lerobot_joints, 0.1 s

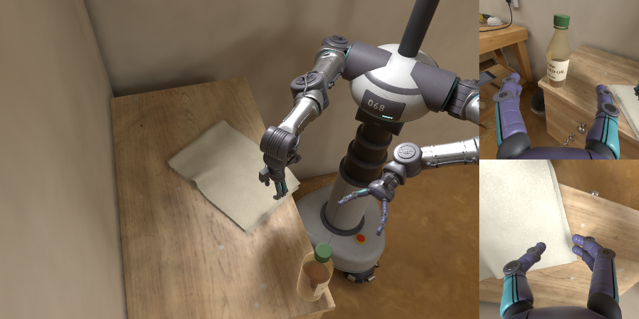R joints 103 -11 -63 13 -117 98 114, 473 -140 959, -1 0 -100, 41 91 -1, 30, tips 0 -21 96, 8 20 96, -8 20 97. L joints 121 32 57 110 23 50 16, 479 72 1024, 93 -23 -28, -24 -97 0, 83, tips 0 50 96, 8 -49 96, -8 -49 97. Torso joints 267. Camera 1003 78 1790, -54 -32 -78, -51 86 0
{"right_j1.pos": 103.1, "right_j2.pos": -11.2, "right_j3.pos": -62.8, "right_j4.pos": 13.1, "right_j5.pos": -117.0, "right_j6.pos": 97.5, "right_j7.pos": 113.6, "right_grip.pos": 36, "right_thumb_x.pos": 0.0, "right_thumb_y.pos": -21.2, "right_thumb_z.pos": 96.0, "right_index_x.pos": 7.6, "right_index_y.pos": 20.0, "right_index_z.pos": 96.5, "right_middle_x.pos": -7.6, "right_middle_y.pos": 20.0, "right_middle_z.pos": 96.8, "left_j1.pos": 120.5, "left_j2.pos": 32.0, "left_j3.pos": 56.9, "left_j4.pos": 109.8, "left_j5.pos": 22.9, "left_j6.pos": 49.6, "left_j7.pos": 15.7, "left_grip.pos": 100, "left_thumb_x.pos": 0.0, "left_thumb_y.pos": 49.8, "left_thumb_z.pos": 95.8, "left_index_x.pos": 7.6, "left_index_y.pos": -49.3, "left_index_z.pos": 96.4, "left_middle_x.pos": -7.6, "left_middle_y.pos": -49.2, "left_middle_z.pos": 96.6, "t1.pos": 267.4}

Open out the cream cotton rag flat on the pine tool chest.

{"right_j1.pos": 102.4, "right_j2.pos": -14.7, "right_j3.pos": -62.0, "right_j4.pos": 19.1, "right_j5.pos": -117.5, "right_j6.pos": 94.0, "right_j7.pos": 108.5, "right_grip.pos": 36, "right_thumb_x.pos": 0.0, "right_thumb_y.pos": -22.3, "right_thumb_z.pos": 96.2, "right_index_x.pos": 7.6, "right_index_y.pos": 20.2, "right_index_z.pos": 96.7, "right_middle_x.pos": -7.6, "right_middle_y.pos": 20.3, "right_middle_z.pos": 96.9, "left_j1.pos": 120.5, "left_j2.pos": 32.0, "left_j3.pos": 56.9, "left_j4.pos": 109.8, "left_j5.pos": 22.9, "left_j6.pos": 49.7, "left_j7.pos": 15.7, "left_grip.pos": 100, "left_thumb_x.pos": 0.0, "left_thumb_y.pos": 49.6, "left_thumb_z.pos": 96.5, "left_index_x.pos": 7.6, "left_index_y.pos": -49.3, "left_index_z.pos": 96.5, "left_middle_x.pos": -7.6, "left_middle_y.pos": -48.7, "left_middle_z.pos": 96.2, "t1.pos": 267.2}
